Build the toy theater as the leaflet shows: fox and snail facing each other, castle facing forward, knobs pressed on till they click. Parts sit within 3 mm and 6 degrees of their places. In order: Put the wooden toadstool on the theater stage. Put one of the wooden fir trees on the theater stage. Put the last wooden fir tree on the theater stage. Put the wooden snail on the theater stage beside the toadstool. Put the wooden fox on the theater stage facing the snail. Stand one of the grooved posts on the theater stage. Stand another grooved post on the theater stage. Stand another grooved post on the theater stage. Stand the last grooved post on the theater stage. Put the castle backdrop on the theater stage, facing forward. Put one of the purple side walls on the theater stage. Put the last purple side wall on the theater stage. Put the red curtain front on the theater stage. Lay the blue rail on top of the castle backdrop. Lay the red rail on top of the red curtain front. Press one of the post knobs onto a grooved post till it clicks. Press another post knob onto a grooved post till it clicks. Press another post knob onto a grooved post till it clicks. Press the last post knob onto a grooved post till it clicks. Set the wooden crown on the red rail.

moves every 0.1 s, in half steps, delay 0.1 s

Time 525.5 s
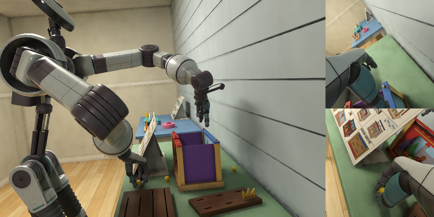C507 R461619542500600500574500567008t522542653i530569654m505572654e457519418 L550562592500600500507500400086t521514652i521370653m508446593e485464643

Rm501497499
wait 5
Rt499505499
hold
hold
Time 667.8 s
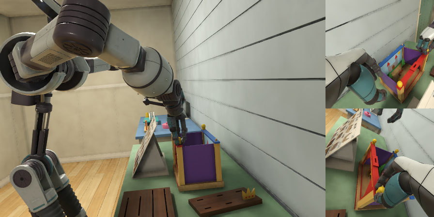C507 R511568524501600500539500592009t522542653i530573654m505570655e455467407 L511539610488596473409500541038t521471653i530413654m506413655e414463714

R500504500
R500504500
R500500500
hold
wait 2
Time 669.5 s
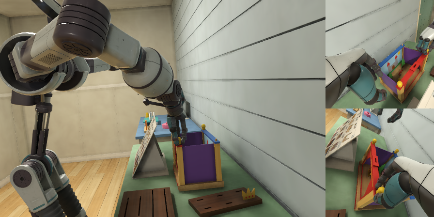C507 R511568524501600500539500592013t522540653i530575654m505572655e455467407 L510539610488596473409500541038t521471653i530413654m506413655e414463714

Rt500495500m500509500
hold
hold
hold
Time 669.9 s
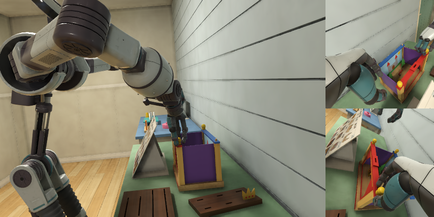C507 R511568524501600500539500592029t522534653i530583654m505583655e455467407 L511539610488596473409500541038t521471653i530413654m506413655e414463714

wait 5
R498500498
hold
hold
hold
Ri500499500
R500500502
hold
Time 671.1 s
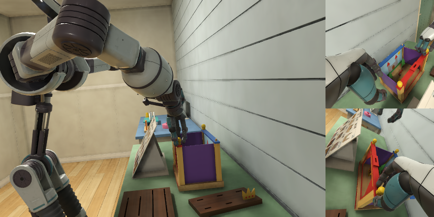C507 R511568524501600500539500592029t522534653i530583654m505583655e455467407 L511539610488596473409500541038t521471653i530413654m506413655e414463714

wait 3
R500496500
R500490500
R500486500
R498486500
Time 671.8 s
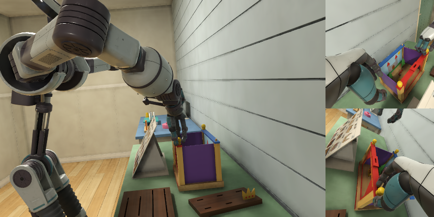C507 R511567524501600500539500592029t522534653i530583654m505583655e455467407 L511539610488596473409500541038t521471653i530413654m506413655e414463714

R498488500
R500486498
R502486498
R502486500
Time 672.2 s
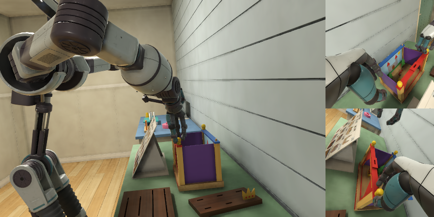C507 R510564524501600500539500592029t522534653i530583654m505583655e454466406 L510539610488596473409500541038t521471653i530413654m506413655e414463714

R500488500
R498488500
R496490500500498502500
R496490502
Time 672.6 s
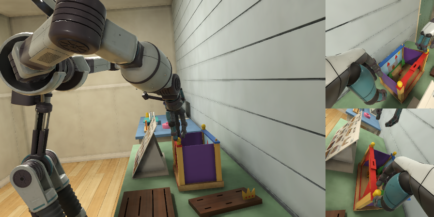C507 R511562524501600500539500592029t522534653i530583654m505583655e453465406 L511539610488596473409500541038t521471653i530413654m506413655e414463714

R498492500
hold
hold
hold
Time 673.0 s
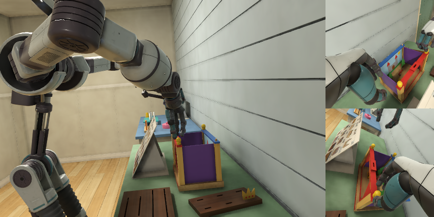C507 R510560524500600500538500592029t522534653i530583654m505583655e452465405 L510539610488596473409500541038t521471653i530413654m506413655e414463714

Rt500504500i500498500m500496500
Rt500505500i500496500m500494500
Rt500505500m500494500
Rt500505500i500496501m500494500
Rt500504500i500496501m500494500
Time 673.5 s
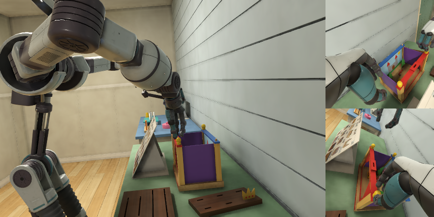C507 R510560524500600500538500592019t522538653i530579654m505577655e452465405 L511539610488596473409500541038t521471653i530413654m506413655e414463714

Rt499504500i500495500m500494500
Rt499505500i500493500m500494500
Rt500505500i500493500m500494500
Rt500505500i500493500m500494500
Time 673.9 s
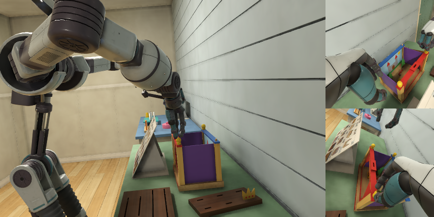C507 R510560524500600500538500592007t521544653i530573655m505569655e453465405 L511539610488596473409500541038t521471653i530413654m506413655e414463714

Rt500505500i500493499m500496499
Rt500505500
Rt500503499i499496499m500498499
Rt501511496i499491497m501496498
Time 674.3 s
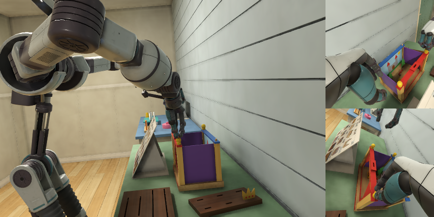C507 R510560524500600500538500592000t521549654i530566655m505564654e453465405 L511539610488596473409500541038t521471653i530413654m506413655e414463714

Rt502520492i499486494m501494497
Rt504528488i499481491m501492496
hold
hold
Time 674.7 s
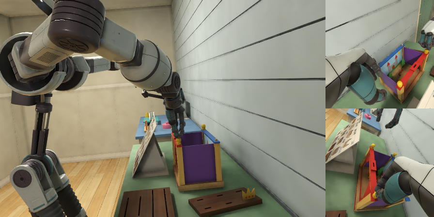C507 R510560524500600500538500592000t520552652i528564654m506561653e453465405 L511539610488596473409500541038t521471653i530413654m506413655e414463714

R500502500i501481492
R500504500
R500506500
R500508500
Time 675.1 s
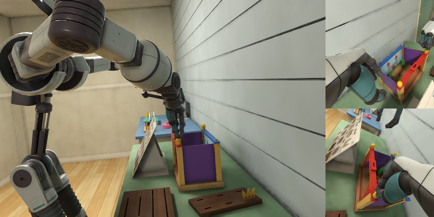C507 R510561524500600500538500592000t520552652i527564654m506561653e453465406 L510539610488596473409500541038t521471653i530413654m506413655e414463714

R500508500
R500508500t505525489
R500508500
R500510498
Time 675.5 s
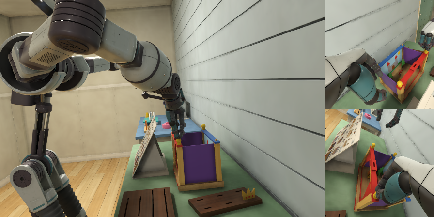C507 R510561524500600500538500592000t520552652i527564654m506560653e453465406 L510539610488596473409500541038t521471653i530413654m506413655e414463714

R500510498
R502510498
R502512498
R500514498
hold
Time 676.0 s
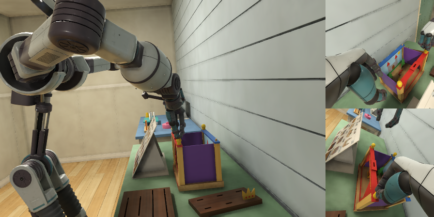C507 R510561524501600500538500592000t520552652i527564654m506560652e453465406 L510539610488596473409500541038t521471653i530413654m506413655e414463714

R500516498e504500502
hold
R500518498500500502500
R502502498 L504500500
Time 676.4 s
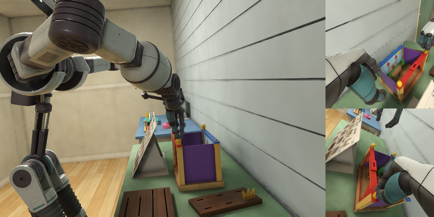C507 R510561524501600500538499592000t520552652i527563654m506560652e453465406 L510539610488596473409500541038t521471653i530413654m506413655e414463714

R502502498
hold
R500502500t505525489i502482492
hold
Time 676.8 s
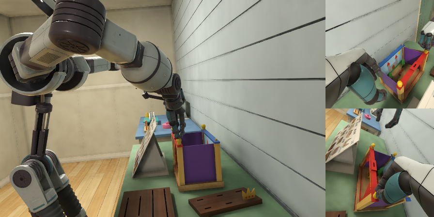C507 R510561524500600501538499592000t520552652i527564654m506560652e453465406 L511539610488596473409500541038t521471653i530413654m506413655e414463714

hold
Rt503520491i493490495m500495497
Rt504521491 L500502500
Rt504517493i494492496m501496498
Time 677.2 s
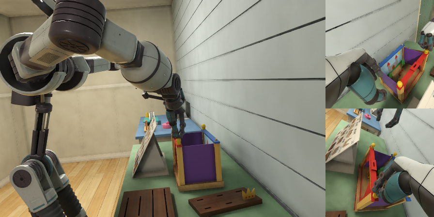C507 R510561524500600500538500592000t520556651i535558653m506561653e453465406 L511539610488596473409500541038t521471653i530413654m506413655e414463714

R498500500t504502498i498501499m500506500
R498498500t503482502i499516501m500513501
Rt503476503i501521501m500517501
R500498500t503476503i500518501
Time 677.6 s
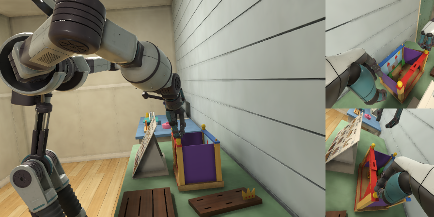C507 R510561524500600500538500592000t519554650i531565653m506567653e453465406 L511539610488596473409500541038t521471653i530413654m506413655e414463714

Ri499511500m500512501
Rm500507501
Rt500499500
hold
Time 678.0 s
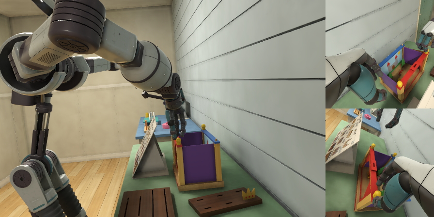C507 R510561524500600500538500592033t521531653i530584654m506584654e453465406 L511539610488596473409500541038t521471653i530413654m506413655e414463714

R502504500
R502506500
R502510500
R502512500498502498500
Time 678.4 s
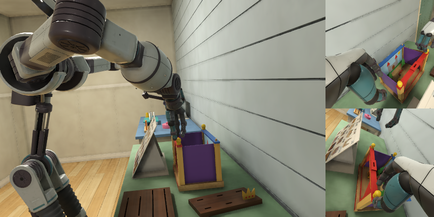C507 R510562524500600500538500592034t521531653i530585654m506585655e453465406 L511539610488596473409500541038t521471653i530413654m506413655e414463714

R502512500
R500512500500500500500
R500514500
R500514500
